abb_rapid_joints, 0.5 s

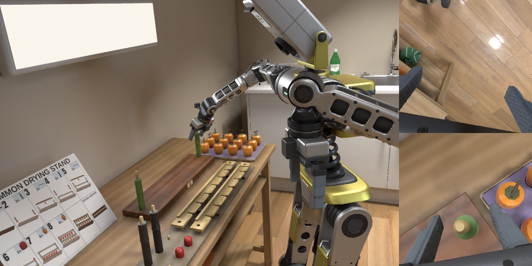R joints 73 94 -102 92 -129 45 75, 369 -644 922, 34 -46 -82, -80 -60 0, 62. L joints 105 107 -77 134 -73 113 -151, 220 400 1131, 0 0 -100, 0 100 0, 110. Torso joints 483. Base. Camera 477 1035 1489, -7 -95 -31, -99 10 -9
T_ROB_R: MoveAbsJ [73.3,94.2,-102.2,92.5,-129.2,44.8,75.5], vmax, fine, tool0;
T_ROB_R: g_MoveTo 62.1;
T_ROB_L: MoveAbsJ [105.5,107.4,-77.1,133.8,-73.4,113.0,-150.7], vmax, fine, tool0;
T_ROB_L: g_MoveTo 110.0;
Set_torso [483.1];
Set_base [0.0,0.0,0.0];

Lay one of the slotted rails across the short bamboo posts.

T_ROB_R: MoveAbsJ [74.4,100.3,-97.8,103.3,-128.0,51.7,69.6], vmax, fine, tool0;
T_ROB_R: g_MoveTo 62.6;
T_ROB_L: MoveAbsJ [105.5,107.3,-77.1,133.7,-73.4,112.9,-150.7], vmax, fine, tool0;
Set_base [-0.1,0.0,0.0];
